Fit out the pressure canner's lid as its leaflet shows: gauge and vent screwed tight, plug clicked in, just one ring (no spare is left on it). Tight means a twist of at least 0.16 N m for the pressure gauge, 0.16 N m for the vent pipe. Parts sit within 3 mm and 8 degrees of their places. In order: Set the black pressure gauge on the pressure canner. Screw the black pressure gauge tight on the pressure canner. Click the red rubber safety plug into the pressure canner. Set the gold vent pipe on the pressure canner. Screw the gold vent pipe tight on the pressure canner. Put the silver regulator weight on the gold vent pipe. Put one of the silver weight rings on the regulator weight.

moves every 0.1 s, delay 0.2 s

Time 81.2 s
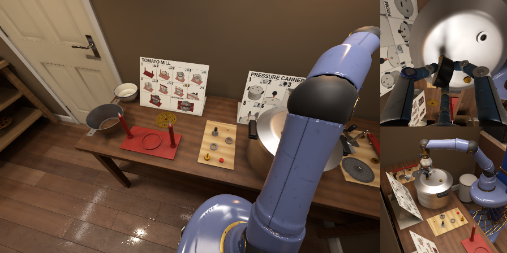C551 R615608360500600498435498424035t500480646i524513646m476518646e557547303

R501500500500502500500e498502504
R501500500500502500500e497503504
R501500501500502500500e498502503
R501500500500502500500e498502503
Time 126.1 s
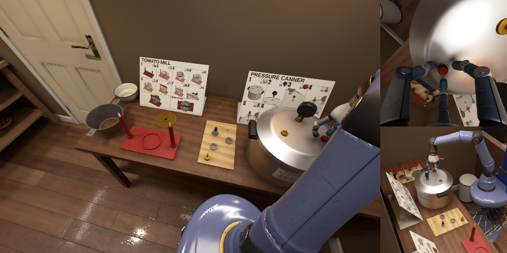C551 R623617334499600501488499599041t500472647i525514646m475514646e564537283

R500498500
R499496501
R499493501
R499491500
R498488499
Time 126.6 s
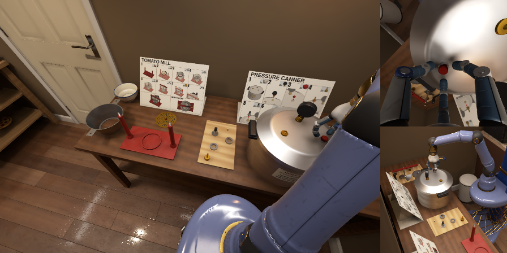C551 R623616334499600501488499599041t500472647i525514646m475514646e564537282

R495485499
R492482500
R488482500
R482483499
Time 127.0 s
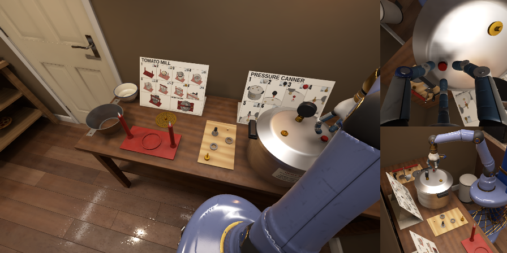C551 R622610334499600501488499599041t500472647i525514646m475514646e562536280

R477484498
R473485497
R470487498
R464490499
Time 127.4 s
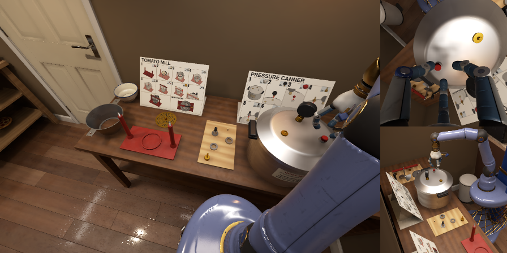C551 R613603334499600501488499599041t500472647i525514646m475514646e557533275

R461492501500499500500
R460494501500498501500
R460497500500498501500
R460500502
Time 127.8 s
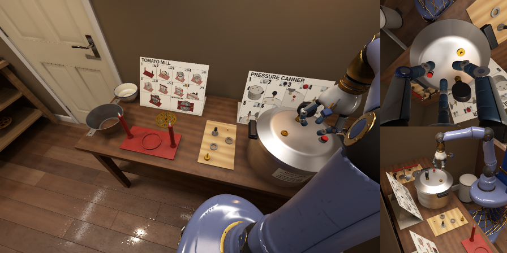C551 R597599333500600501487499599041t500472647i525514646m475514646e551530267

R459501503500498501500
R460502504
R460503503499498501500
R460505503
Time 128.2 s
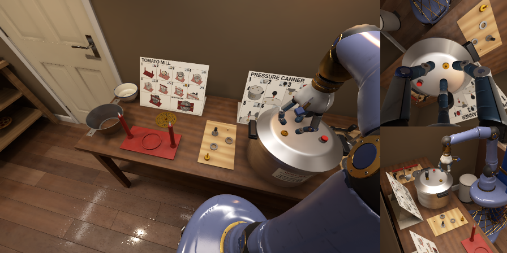C551 R580599334499600501485499599041t500472647i525514646m475514646e546529260

R461507504500498501500
R462508505
R462510506500498500500
R462512506500498500500
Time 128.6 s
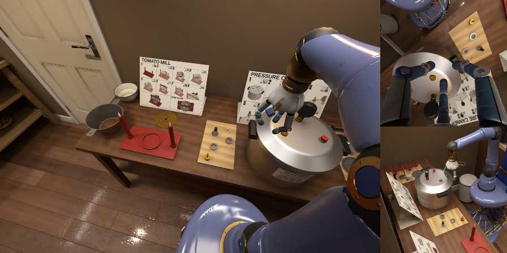C551 R562601336499600501482499598041t500472647i525514646m475514647e544529258

R463515506500498501500
R466517505
R468519506500499501500
R468523508501498501500
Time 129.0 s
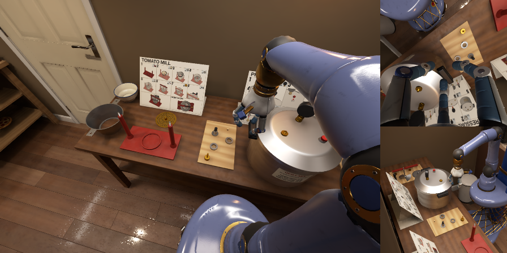C551 R546607338499600500480499598041t500472647i525514646m475514646e543529260

R469528508
R472531507500498500500
R475533505500498500500
R479535504501498501500
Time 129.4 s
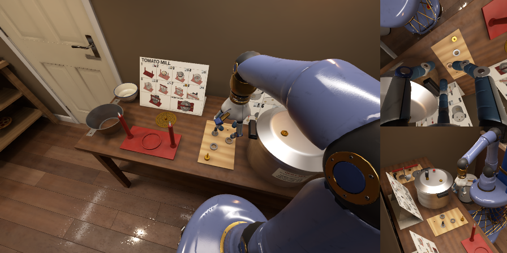C551 R532618341499600501478499597041t500472647i525514646m475514646e542530267

R483536504501498501500
R488537504
R492538504500498501500
R495538504
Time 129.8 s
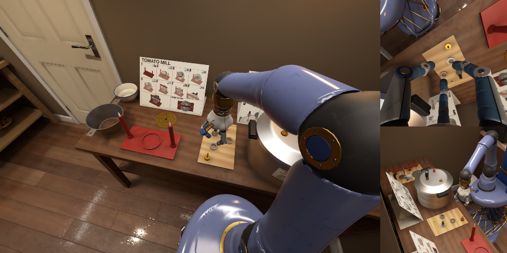C551 R523634343499600500475499597041t500472647i525514646m475514646e540532277

R495539503501499500500
R495536503501499500500
R497532502
R500530501
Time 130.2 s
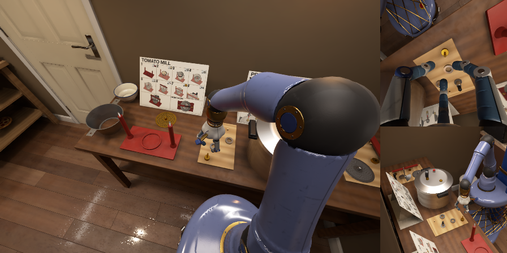C551 R521651345499600500473499596041t500472647i525514646m475514646e539536288

R501528499
R501525498
R500522498
R499519500
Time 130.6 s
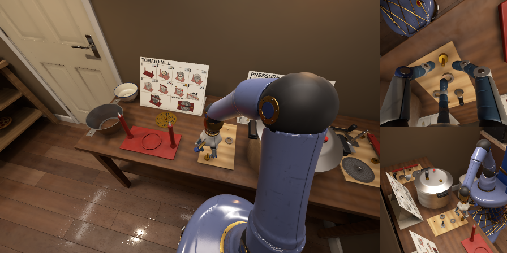C551 R520665345499600500473499596041t500472647i525514646m475514646e538541296

R500516500
R500513500
R500511499
R500508499
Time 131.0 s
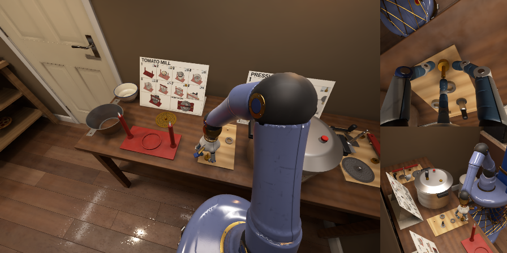C551 R520673345499600500473499596041t500472647i525514646m475514646e537544301

R500505499
hold
hold
hold
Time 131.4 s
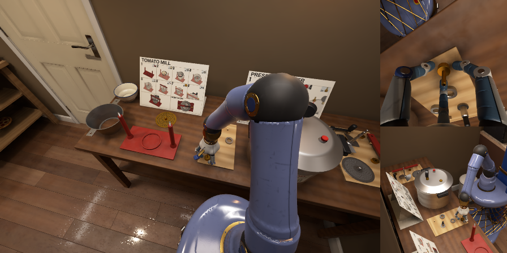C551 R520676345499600501473499596041t500472647i525514646m475514646e536545302

R500501500t500506500i496498500m504498500
R499502500
R499502500t500506500i496498500m504498500
R499502500t500506500i496498500m504498500
Rt500506500i496498500m504498500
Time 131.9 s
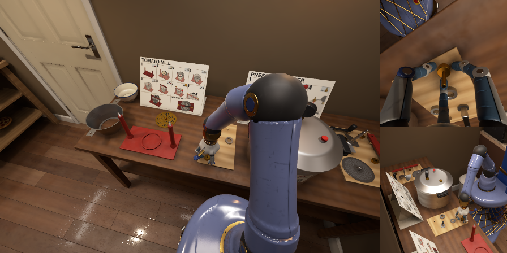C551 R520676345499600501473499596033t500477647i522512646m478513647e536546303

R499501501t500506500i496498500m504498500
Rt500506499i496498500m504497500
Rt500502499i499499500m501499500
Rt500505497i495497497m506497497
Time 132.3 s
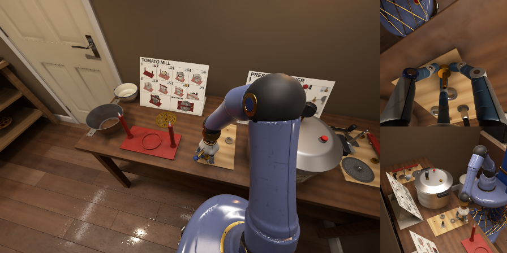C551 R520677345499600500473499596025t500482647i518511647m481511647e536546303

Rt500508496i491495495m509495495
Ri492495496
hold
Rm508496497
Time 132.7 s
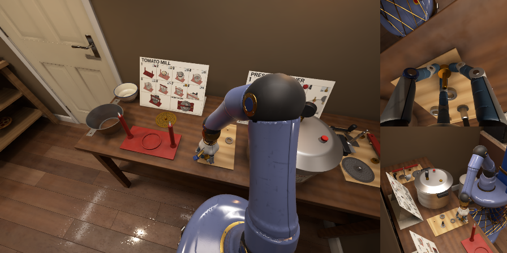C551 R520677345499600501473499596022t500483646i517510646m482510646e536546303

hold
hold
R500500500t500510496i488494494m512493494
R499498500
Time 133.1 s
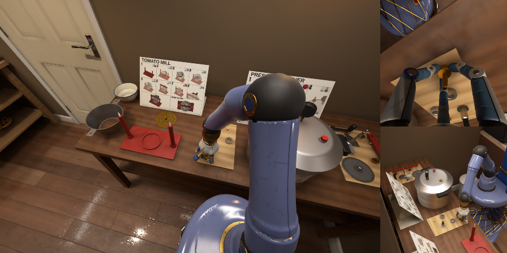C551 R520677345499600501473499596022t500483646i518510646m483510646e536546303

R499495500
R500492500
R501490500
R501488500
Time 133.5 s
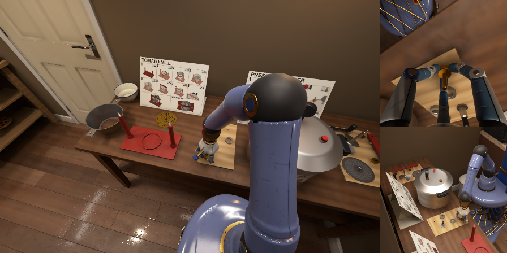C551 R519675345498600501473499596022t500484646i517510646m483510646e536545302

R500484500
R500481500
R500478499
R501476498
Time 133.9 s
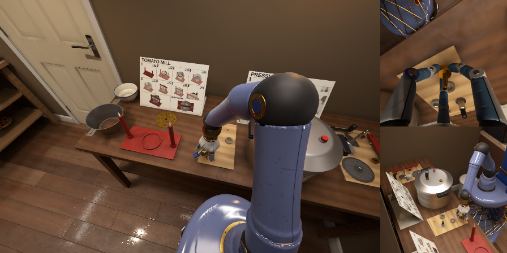C551 R519668345498600501473499596022t500484646i517510646m483510646e537542297

R502473498
R502471499
R502468500500498500500
R502466500500495500500
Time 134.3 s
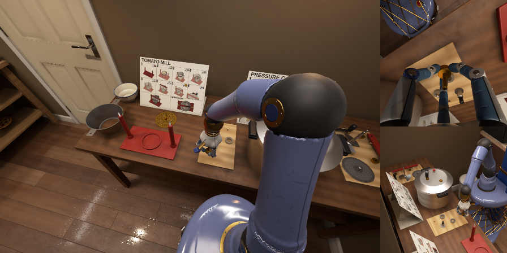C551 R520657344498600501473499596022t500484646i517510646m483510646e539537289

R504466499499491500500
R505467499499488500500
R506468499500485500500
R508469500500482500500
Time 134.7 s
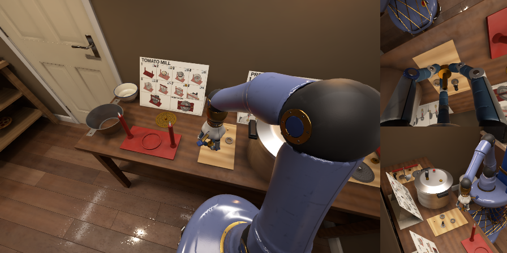C551 R522642343498600501461499592022t500484646i517510646m483510646e540533279

R509468500500481500500
R510467499499481500500
R512467499499482499500t500509496i489493495m513494494
R514469500500482499500
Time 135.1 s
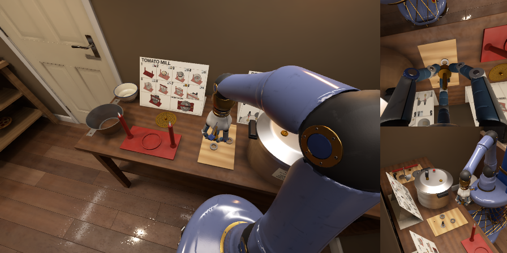C551 R526628343498600500437498577022t500484646i517510646m483510646e542531271

R517471500500482500500
R520473500499482500500
R523476500499481500500
R524479499500481500500
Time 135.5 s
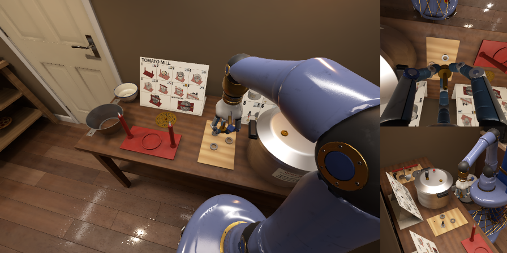C551 R534615343498600500418498557022t500484646i518510646m483511646e542530266

R526480499500482499500
R528481500500482499500
R530485501500481500500i487494494m512493494
R530488500500481500500
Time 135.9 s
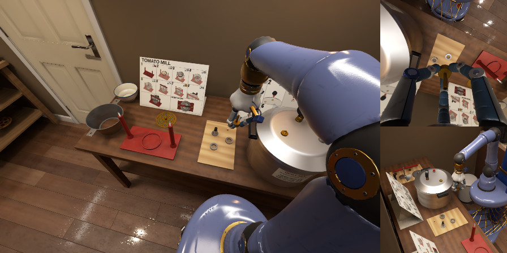C551 R546606342498600499405498532022t500484646i518510646m483511646e543530264

R532490500500482499500
R534492500500482499500
R535494500499481500500
R535497500500481500500
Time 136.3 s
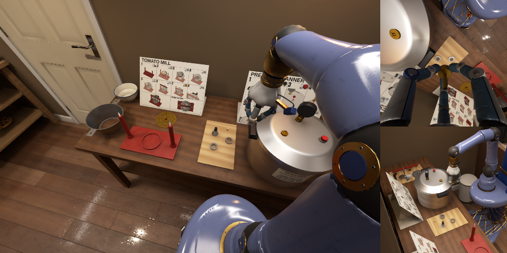C551 R560601343498600499400498504022t500484646i517510646m483511646e545530264

R534501500500482499500
R533503499500482499500
R531505500500481500500
R530507500500481500500
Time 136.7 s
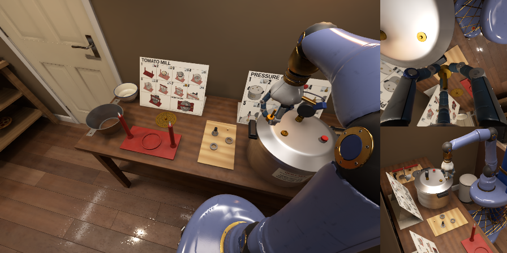C551 R575601343499600498403498476022t500484646i517510646m483511646e548530267

R526508499500482499500
R523510498501482499500
R519511498501482500500
R516511499500482500500
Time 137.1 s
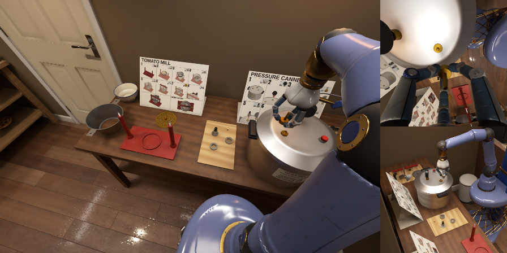C551 R587605343499600498414498450022t500484646i517510646m483511646e552531271

R511511500500484499500
R507511500500488499500
R504511500500492500500
R502509501500495500500
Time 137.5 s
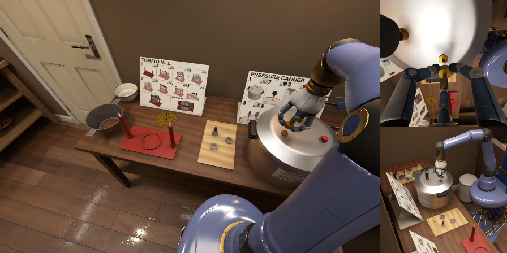C551 R593610343500600498428498431022t500484646i517510646m483511646e554532273

R500506501
R499503500
hold
hold
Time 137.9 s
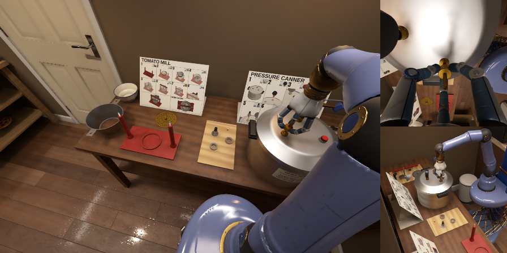C551 R593613343500600498431498428022t500484646i517510646m483511646e554532274

R500501500
R501503500
R501503500
R501502500
R501502500
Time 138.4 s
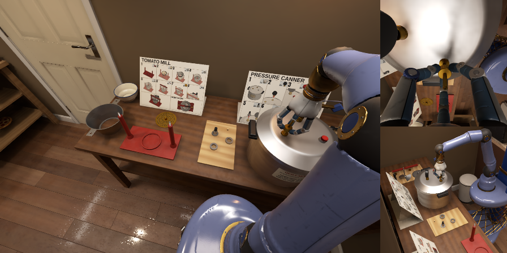C551 R593614343500600498431498428022t500484646i517510646m483511646e554532274

Rt500508497
R500501500
R500501500
hold
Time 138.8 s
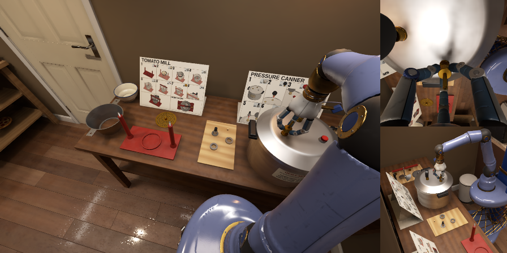C551 R594615343500600498431498428022t500484647i517510646m483511646e555533274

hold
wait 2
R500500499
R500501499
R501501500
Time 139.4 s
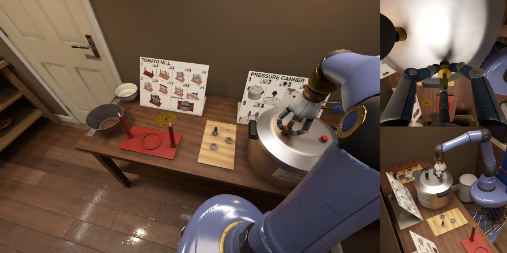C551 R594615343500600498431498428022t500484647i517510646m483510646e555533274

R501501500
R500501500
hold
R500501501
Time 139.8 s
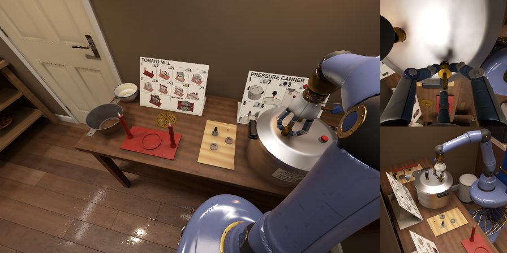C551 R594616343500600498431498428022t500484647i517510646m483510646e555533275

hold
hold
R500501500
R500502500
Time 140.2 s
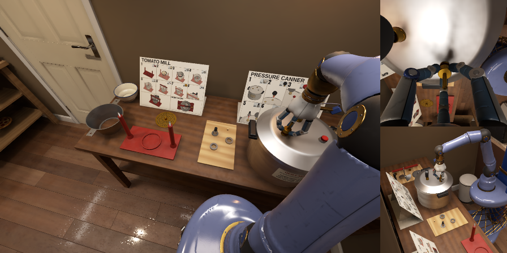C551 R594616343500600498431498428022t500484647i517510646m483510646e555533275

hold
R500501500
hold
hold
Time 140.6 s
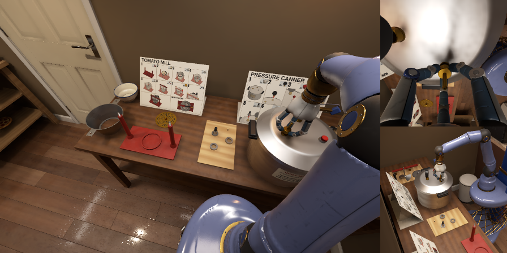C551 R594617343500600498431498428022t500484647i517510646m483510646e555533275

R500501499
R500502499
hold
R500501500
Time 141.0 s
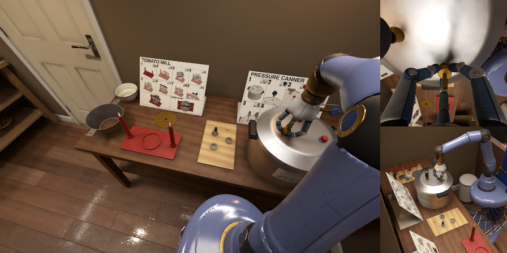C551 R594618343500600498431498428022t500484647i517510646m483510646e555533275

R500502500m513494493
R500503500
R500500500
R500499500
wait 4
R500500500500502500500
R500500500500509500500
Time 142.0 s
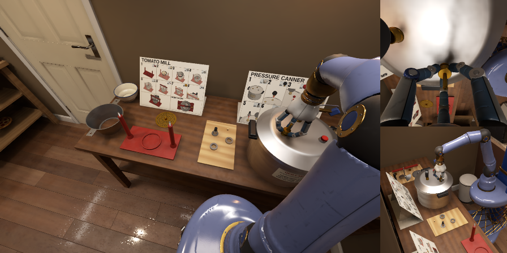C551 R594618343500600498431498428022t500484647i517510646m483511646e555533275

R500500499500518500500
R500501499500527500500
R501500499500533500500
R501500499500535500500
